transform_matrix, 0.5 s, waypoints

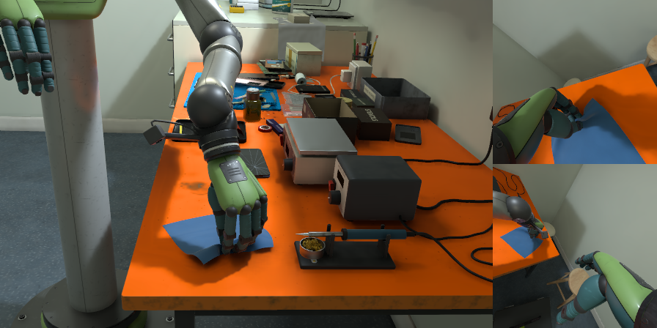R 559 0 1011, 0 0 -100, 94 35 0, 96, tips 15 -12 123, 21 106 124, 4 106 125, -13 107 122, -28 104 102. L 698 271 766, 0 0 -100, -97 -23 0, 2, tips 15 -36 125, 21 -53 126, 4 -53 126, -13 -51 122, -28 -52 109. Camera 1314 114 1192, -87 26 -41, 27 96 4
right matrix: -0.351 0.936 0.001 0.559 0.936 0.351 0.000 0.000 0.000 0.001 -1.000 1.011; gripper: 0.096; thumb: 0.015 -0.012 0.123; index: 0.021 0.106 0.124; middle: 0.004 0.106 0.125; ring: -0.013 0.107 0.122; little: -0.028 0.104 0.102
left matrix: 0.233 -0.972 -0.002 0.698 -0.972 -0.233 0.001 0.271 -0.002 0.002 -1.000 0.766; gripper: 0.002; thumb: 0.015 -0.036 0.125; index: 0.021 -0.053 0.126; middle: 0.004 -0.053 0.126; ring: -0.013 -0.051 0.122; little: -0.028 -0.052 0.109

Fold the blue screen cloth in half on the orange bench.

right matrix: -0.352 0.936 0.000 0.559 0.936 0.352 0.000 0.000 0.000 0.000 -1.000 1.011
left matrix: 0.242 -0.945 0.219 0.684 -0.970 -0.235 0.056 0.268 -0.002 -0.226 -0.974 0.786; gripper: 0.000; thumb: 0.016 -0.053 0.120; index: 0.021 -0.044 0.123; middle: 0.004 -0.046 0.123; ring: -0.012 -0.046 0.122; little: -0.027 -0.049 0.109
